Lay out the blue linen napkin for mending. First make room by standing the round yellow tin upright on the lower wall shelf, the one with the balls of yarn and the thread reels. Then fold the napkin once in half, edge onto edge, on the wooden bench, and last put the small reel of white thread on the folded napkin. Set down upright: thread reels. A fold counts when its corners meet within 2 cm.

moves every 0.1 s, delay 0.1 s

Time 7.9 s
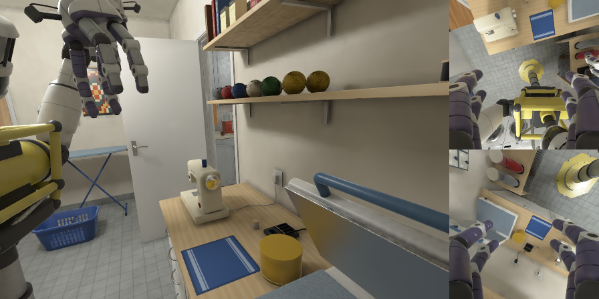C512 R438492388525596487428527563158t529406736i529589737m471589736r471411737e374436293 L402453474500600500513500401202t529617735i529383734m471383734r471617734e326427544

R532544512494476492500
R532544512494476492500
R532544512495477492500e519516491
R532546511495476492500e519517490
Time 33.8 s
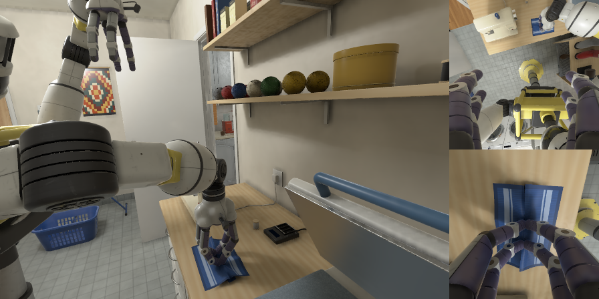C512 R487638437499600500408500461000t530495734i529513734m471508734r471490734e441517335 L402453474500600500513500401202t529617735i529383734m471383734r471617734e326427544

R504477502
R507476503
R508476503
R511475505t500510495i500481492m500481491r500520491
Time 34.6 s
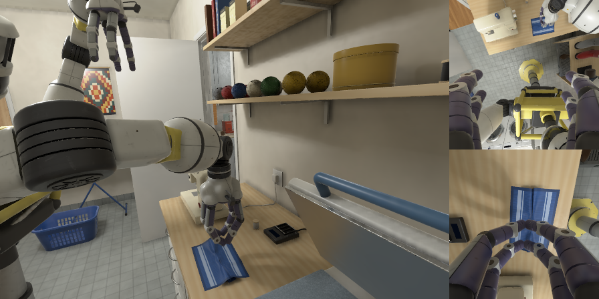C512 R494618440499600500408500461000t530493734i529513734m471509735r471490735e439510338 L402453474500600500513500401202t529617735i529383734m471383734r471617734e326427544

R510486505t500507496i500487494m500486493r500514493
R506493502t500504497i500492496m500490495r500510495
R502498501t500499500i500500499m500499499r500502499
hold
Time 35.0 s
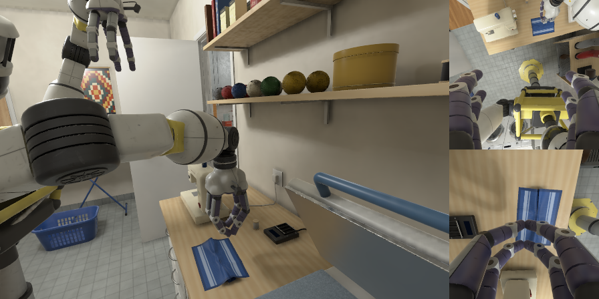C512 R499612442499600500408499461000t530492734i529513734m471509734r471489734e439509342 L402453474500600500513500401202t529617735i529383734m471383734r471617734e326427544

hold
R496505498500501499500t500500499i500499500m500498499r500502499
R492511496t500491501i500507501m500508500r500493500
R489517495500502500500t500476501i500522502m500525501r500476501
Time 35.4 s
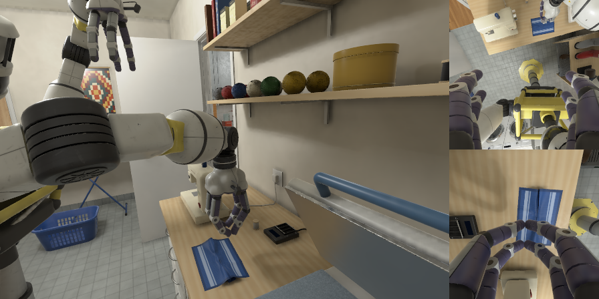C512 R497613442500600500408500462000t530490733i529514734m471511734r471488734e439509341 L402453474500600500513500401202t529617735i529383734m471383734r471617734e326427544

R488518495500502500500t500468501i500531501m500534501r500466501
R487519495500503501500t500474500i500525500m500528500r500473500
R486519494500503501500i500513499m500515499e501502492
R487519494i500504500m500505500e500500492
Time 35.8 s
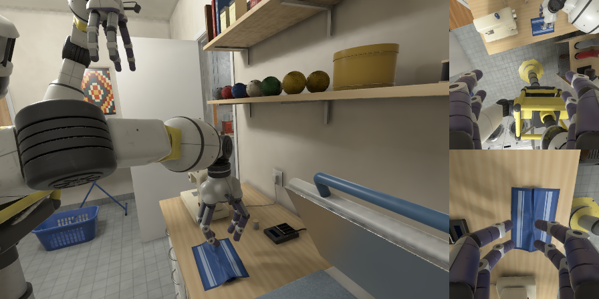C512 R493620440500600500407500464058t530458735i529542735m471542735r471458735e439510338 L402453474500600500513500401202t529617735i529383734m471383734r471617734e326427544

R487518494500502500500m500501500r500499500e501502492
R489515495t500501500m500499500e501503492
R491513496500502501500t500501500i500499500r500501500
R495507498
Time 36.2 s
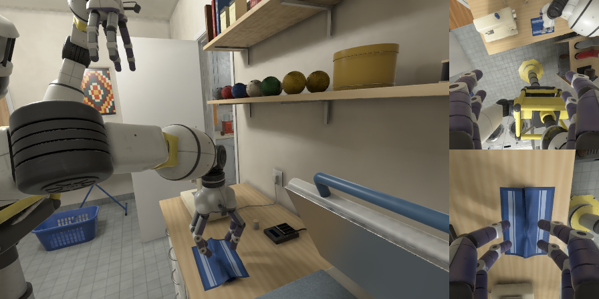C512 R488627437501600499405501467067t530454735i529546735m471547735r471453735e440511335 L402453474500600500513500401202t529617735i529383734m471383734r471617734e326427544

hold
Rm500499500r500501500
hold
R500501501m500499500
R500507501
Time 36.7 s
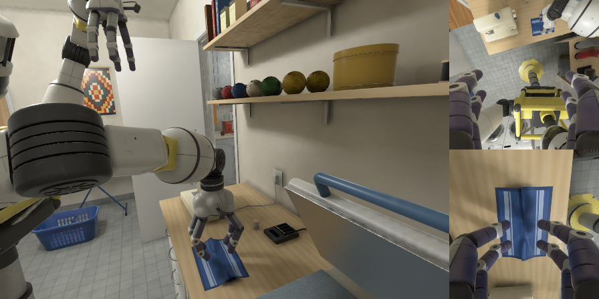C512 R487629437500600500405500468065t530455735i529546735m471546735r471455735e440511334 L402453474500600500513500401202t529617735i529383734m471383734r471617734e326427544

R500513500
R500516499
R500514500
R500511500
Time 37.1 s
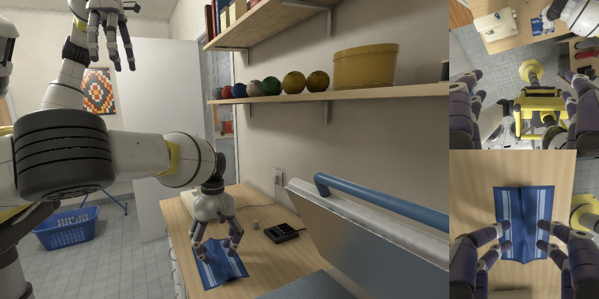C512 R487634437499600499405499468065t530455735i529546735m471545735r471455735e441514335 L402453474500600500513500401202t529617735i529383734m471383734r471617734e326427544

R500508500
R501507500
R501507500
R500505500
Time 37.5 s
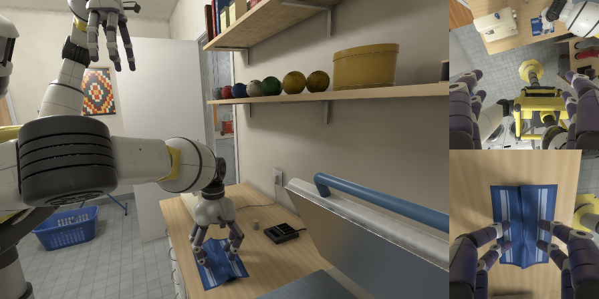C512 R487637437499600500405499468065t530455735i529546735m471545735r471455735e441516335 L402453474500600500513500401202t529617735i529383734m471383734r471617734e326427544

hold
hold
R499502500500500500500
Ri500499500
